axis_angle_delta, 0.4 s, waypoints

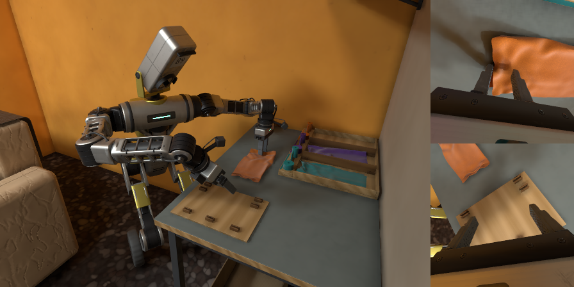R 509 64 850, -14 60 -79, 97 22 0, 100. L 260 413 762, 3 -4 -100, 52 -85 5, 36. Base. Camera 1123 -258 1321, -81 40 -44, 45 89 -1

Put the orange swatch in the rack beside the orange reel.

right position: 0.0 0.0 0.0
left position: -0.1 0.2 0.0; rotation: 0.67 0.33 0.67 0.1; gripper: 3.6
base: 0.0 0.0 0.0
